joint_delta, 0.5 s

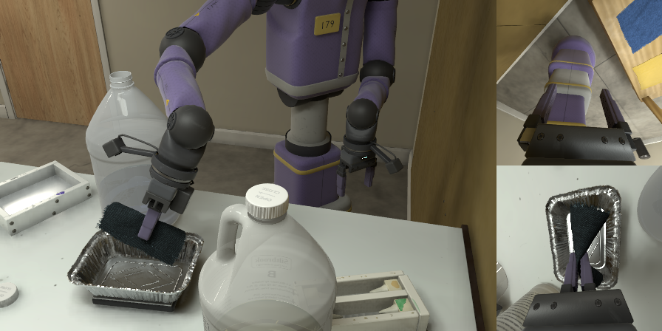R joints 42 65 -42 58 44 -78 -61, 322 -533 970, -4 -47 -88, -80 54 -25, 5. L joints 10 0 -50 91 6 -95 50, 225 -29 831, 0 0 -100, 0 -100 0, 68. Torso joints 470. Camera 922 -674 1428, -76 41 -50, 48 88 -2

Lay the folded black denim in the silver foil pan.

R499499496480485520494502
